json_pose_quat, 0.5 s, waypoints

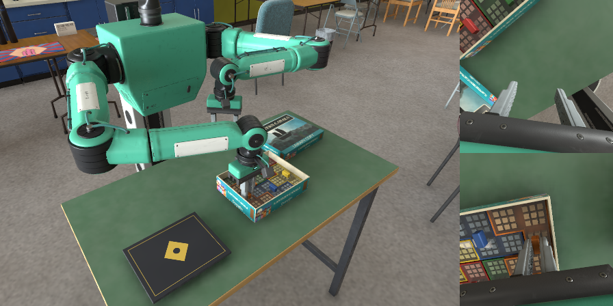R 612 -37 53, -1 0 -100, -2 -100 0, 11. L 382 60 122, 0 0 -100, -72 -69 0, 60. Base. Camera 1099 -500 681, -63 51 -59, 63 78 0
{"right": {"position": [0.612, -0.037, 0.053], "rotation": [0.000, -1.000, 0.008, 0.003], "gripper": 0.011}, "left": {"position": [0.382, 0.060, 0.122], "rotation": [0.000, -0.919, 0.394, -0.001], "gripper": 0.060}, "base": [0.000, 0.000, 0.000]}

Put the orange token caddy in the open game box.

{"right": {"position": [0.612, -0.038, 0.044], "rotation": [0.000, -1.000, 0.012, 0.000], "gripper": 0.000}}
